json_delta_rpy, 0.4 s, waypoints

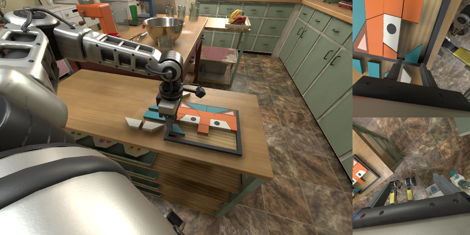R 479 -237 314, 0 0 -100, 0 -100 0, 110. L 355 273 64, 0 1 -100, -91 -41 0, 47. Base. Head 39 46. Camera 103 50 435, 54 44 -72, 63 -78 0

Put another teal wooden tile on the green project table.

{"right": {"position": {"x": -0.3, "y": 0.1, "z": 0.3}}, "left": {"position": {"x": 3.9, "y": -6.8, "z": -3.1}, "rotation": {"roll": -0.3, "pitch": -0.3, "yaw": -0.5}}, "head": {"pan": -0.2, "tilt": 0.0}}
